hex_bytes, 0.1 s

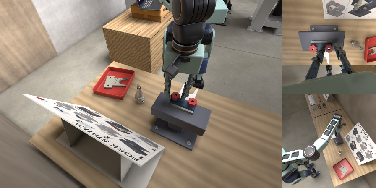R 95 398 331, -1 100 -1, -97 -1 26, 40. Camera 579, -5 76 65, 100 7 0

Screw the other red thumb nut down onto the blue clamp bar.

800800800800800800D9F
